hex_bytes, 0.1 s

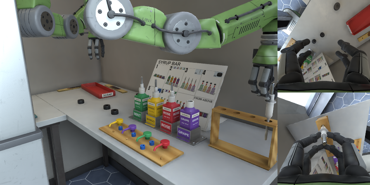R 381 195 646, 0 100 0, -90 0 -44, 9, tips 18 -12 145, 18 14 145, -18 5 142, -18 -5 142. L -231 120 1213, 0 100 0, 12 0 99, 74, tips 18 45 146, 18 -45 146, -18 -45 146, -18 44 147. Base. Camera 1220, -1 27 96, 100 3 0

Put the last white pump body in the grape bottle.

7FA803708800800800FFF80080080080080080080080080080080080080080080080080080069C800800800800800800800800800800800800800800800
